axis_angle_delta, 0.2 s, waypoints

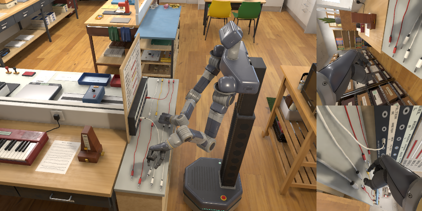R 431 56 46, 7 -71 -70, 99 -3 12, 13, tips 15 28 124, 15 66 125, 7 44 75, -10 40 66, -22 40 59. L 446 563 189, 25 66 -71, -93 36 1, 13, tips 16 -27 124, 16 -66 125, 7 -43 74, -9 -40 66, -22 -39 60. Base. Camera 316 1390 1222, 9 -79 -61, -99 -11 -1

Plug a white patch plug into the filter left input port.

right position: 0.2 0.0 -0.8; rotation: 0.64 0.07 -0.77 0.7; gripper: 1.2; thumb: 0.0 0.0 0.0; index: 0.0 0.0 0.0; middle: 0.0 0.0 0.0; ring: 0.0 0.0 0.0; little: 0.0 0.0 -0.1
left position: 0.0 0.0 0.0; thumb: 0.0 0.0 0.0; index: 0.0 0.0 0.0; middle: 0.0 0.0 0.0; little: 0.1 0.0 0.0
base: 0.0 0.0 0.0
